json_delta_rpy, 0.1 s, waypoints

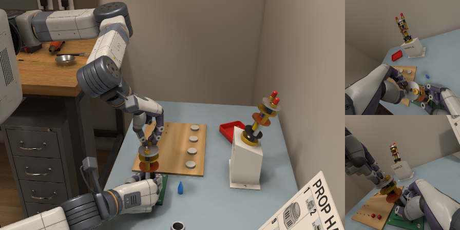R 539 -107 864, 5 93 -36, 99 -1 12, 7, tips 22 30 124, 17 63 125, 6 43 72, -10 40 64, -21 39 58. L 538 -83 964, 2 2 -100, -75 -66 -2, 6, tips 15 -36 124, 24 -57 125, 6 -57 125, -10 -42 56, -22 -41 51. Base. Camera 677 -840 1475, -9 86 -50, 99 11 1

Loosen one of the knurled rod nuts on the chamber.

{"right": {"position": {"x": -0.5, "y": -0.1, "z": -13.2}, "rotation": {"roll": -1.3, "pitch": 0.8, "yaw": 0.0}, "grip": 0.09, "thumb": {"thumb_x": -7.1, "thumb_y": -0.9, "thumb_z": 0.2}, "index": {"index_x": -2.0, "index_y": 0.8, "index_z": 0.2}, "middle": {"middle_x": 0.9, "middle_y": 0.1, "middle_z": -1.2}, "ring": {"ring_x": -0.1, "ring_y": 0.2, "ring_z": -0.2}, "little": {"little_x": 0.1, "little_y": 0.4, "little_z": -0.5}}, "left": {"position": {"x": 2.2, "y": 0.2, "z": -0.7}, "rotation": {"roll": 0.0, "pitch": 0.1, "yaw": -2.9}, "grip": 0.00, "thumb": {"thumb_x": 0.1, "thumb_y": -0.7, "thumb_z": 0.0}, "index": {"index_x": 0.0, "index_y": 0.1, "index_z": -0.1}, "middle": {"middle_x": 0.0, "middle_y": 0.1, "middle_z": 0.2}, "ring": {"ring_x": -0.1, "ring_y": -0.3, "ring_z": -0.1}, "little": {"little_x": 0.7, "little_y": 1.0, "little_z": 0.5}}, "base": {"forward": -0.4, "left": 0.0, "turn_left": 0.0}}
